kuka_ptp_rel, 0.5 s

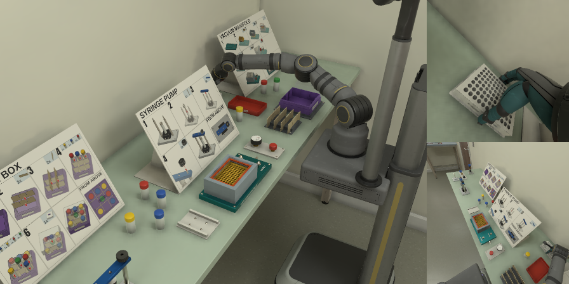R joints 32 71 67 54 -77 50 28, 702 -38 22, 0 0 -100, 100 -7 0, 77, tips 12 -7 104, 18 82 105, 3 83 105. Torso joints 530. Base. Camera -202 1471 974, 41 -72 -56, -87 -50 -1

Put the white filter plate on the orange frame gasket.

PTP_REL {A1 -0.75, A2 -1.58, A3 3.95, A4 -3.61, A5 0.66, A6 5.08, A7 -3.04}
GRIP(62.3)
SET_thumb({thumb_x 0.4, thumb_y 2.1, thumb_z 0.7})
SET_index({index_x 0.1, index_y -2.3, index_z 0.0})
SET_middle({middle_x 0.0, middle_y -2.2, middle_z 0.0})
